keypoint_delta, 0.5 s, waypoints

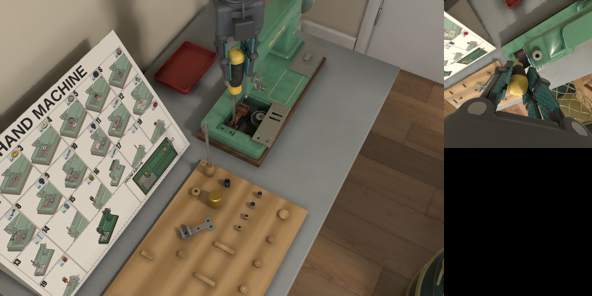R 20 608 615, 0 100 -1, 97 0 25, 28. Base. Camera 840, -1 82 57, 100 1 0

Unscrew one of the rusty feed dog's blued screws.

R500503500535499495467499503 B500500500
